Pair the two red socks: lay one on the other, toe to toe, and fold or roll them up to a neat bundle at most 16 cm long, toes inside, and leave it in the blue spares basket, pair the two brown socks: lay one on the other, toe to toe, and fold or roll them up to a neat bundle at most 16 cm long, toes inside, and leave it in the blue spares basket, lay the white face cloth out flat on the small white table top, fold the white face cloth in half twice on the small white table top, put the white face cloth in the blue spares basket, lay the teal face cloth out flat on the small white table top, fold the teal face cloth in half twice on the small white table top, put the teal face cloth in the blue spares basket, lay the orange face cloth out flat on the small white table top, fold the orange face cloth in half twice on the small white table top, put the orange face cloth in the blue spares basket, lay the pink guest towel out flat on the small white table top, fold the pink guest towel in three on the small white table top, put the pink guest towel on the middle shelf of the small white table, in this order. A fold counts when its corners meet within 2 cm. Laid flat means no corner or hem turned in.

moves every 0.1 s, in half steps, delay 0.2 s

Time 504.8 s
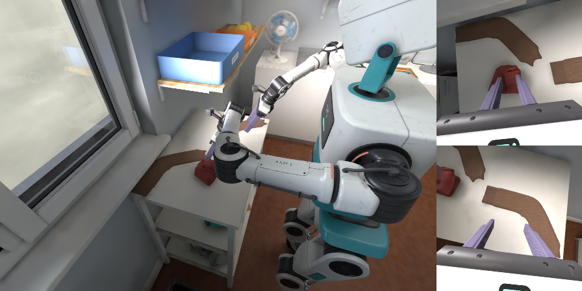C541 R533665480459590513521495598080e628588506 L485669425463593506532507594036e505597344

L494498447502528498500
L495500449500530500504
L496500443500530500500
L496500439500528500500
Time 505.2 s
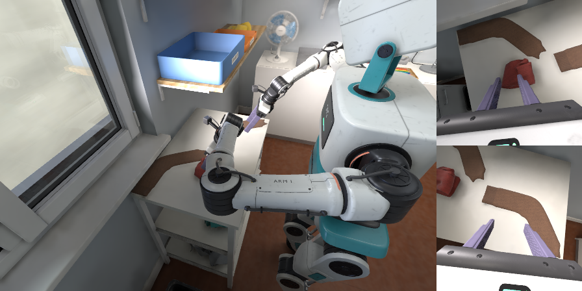C541 R533665480459590513521495598080e628588506 L484666411466592518547500588044e500595322

L495502449500522500500
L496502463500516500500
L498502480500510500500
L501500494500504500505
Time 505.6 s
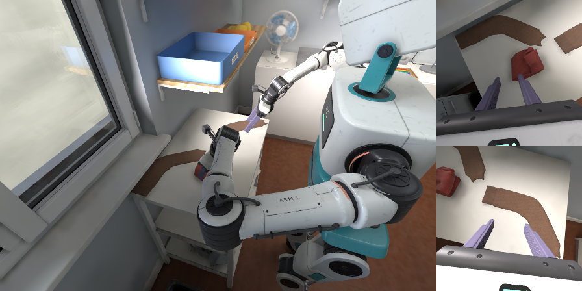C541 R533665480459590513521495598080e628588506 L483666399470592526565500576048e500594305

hold
hold
hold
L500500500500498500504
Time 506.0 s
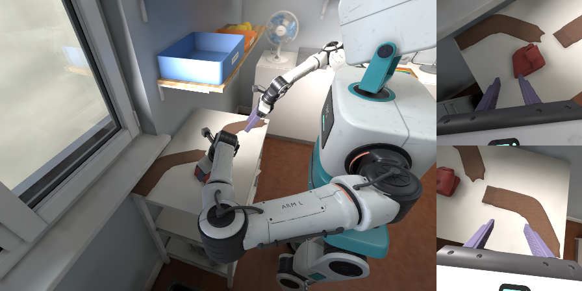C541 R533665480459590513521495598080e628588506 L483666397471592527568500573048e501594301

L500500500500498500497
hold
hold
R488494481500502502504 L496502485
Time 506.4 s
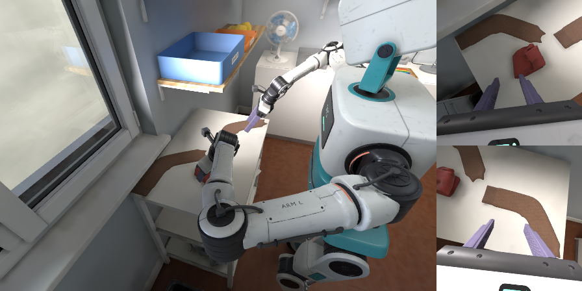C541 R533665480459590513521495598080e628588506 L483666397471592527567500574053e501594301

R476490459501506506511e453492507 L493502471
R466486440503508506500e425488504 L491500457
R459486429503508508518e402492498 L489496449
R454488425503510508500e390494490 L488494442e518488446
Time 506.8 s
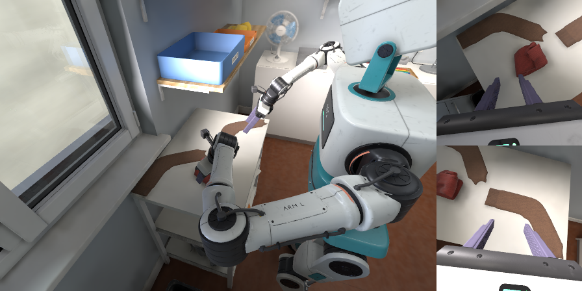C541 R530664474457589515524495597086e618586507 L482666393471592527567500574050e502594296

R452490426501510510506e386496480 L490494443
R450492426503510510500e384504472 L490496443
R449496428503510510506e385512462 L490496445
R447496430503510510500e392512452 L490496447
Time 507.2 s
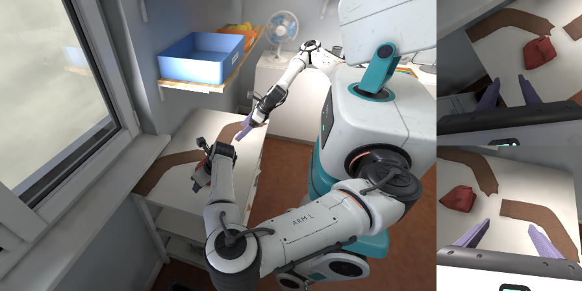C541 R521662460453586519530495595104e600585505 L480665382471592527567500574050e505592286

R447498434503510510506e399514443 L492498447
R446506438505510511500e408524438 L494502447
R442510438505510513505e415528431 L493500449498498500500
R440516437505510513500e423530427 L495502449498496500500
